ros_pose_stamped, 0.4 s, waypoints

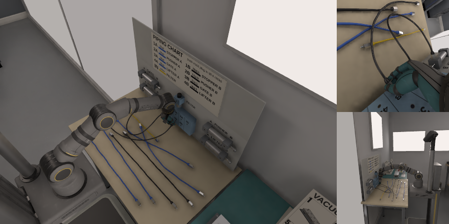R 634 -41 66, 35 -43 -83, -13 86 -50, 9, tips 13 27 105, 18 49 105, 4 48 105. Base. Camera 106 -616 1058, 43 49 -75, 76 -65 1
pose: {position: {x: 0.6339, y: -0.0411, z: 0.0658}, orientation: {x: -0.109, y: 0.951, z: -0.243, w: 0.158}}
gripper: {position: 0.0089}
thumb: {thumb_x: 0.0130, thumb_y: 0.0273, thumb_z: 0.1047}
index: {index_x: 0.0176, index_y: 0.0494, index_z: 0.1051}
middle: {middle_x: 0.0042, middle_y: 0.0482, middle_z: 0.1054}
base: {forward: 0.0000, left: 0.0000, turn_left: 0.000}

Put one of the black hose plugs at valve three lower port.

pose: {position: {x: 0.6363, y: -0.0389, z: 0.0696}, orientation: {x: -0.109, y: 0.951, z: -0.243, w: 0.159}}
gripper: {position: 0.0000}
thumb: {thumb_x: 0.0121, thumb_y: 0.0395, thumb_z: 0.1007}
index: {index_x: 0.0171, index_y: 0.0443, index_z: 0.1032}
middle: {middle_x: 0.0038, middle_y: 0.0405, middle_z: 0.1015}
base: {forward: 0.0001, left: -0.0001, turn_left: 0.000}
